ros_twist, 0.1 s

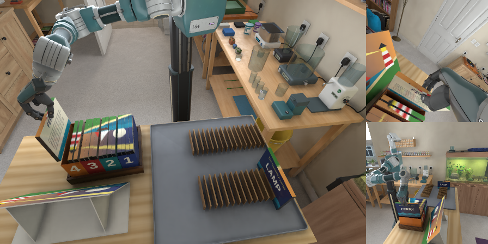R 285 -654 286, 5 -1 -100, -20 -98 0, 9, tips 15 35 123, 24 58 125, 6 58 125, -10 43 56, -22 42 51. Base. Camera 856 -416 757, -60 27 -76, 40 92 1

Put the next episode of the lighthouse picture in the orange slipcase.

twist: {linear: {x: 0.004, y: 0.022, z: -0.022}, angular: {x: 0.00, y: 0.00, z: 0.00}}
gripper: {position: 0.000}
thumb: {thumb_x: 0.000, thumb_y: 0.000, thumb_z: 0.000}
index: {index_x: 0.000, index_y: 0.000, index_z: 0.000}
middle: {middle_x: 0.000, middle_y: 0.000, middle_z: 0.000}
ring: {ring_x: 0.000, ring_y: 0.000, ring_z: 0.000}
little: {little_x: 0.000, little_y: 0.000, little_z: 0.000}
cmd_vel: {linear: {x: 0.000, y: 0.000}, angular: {z: 0.00}}
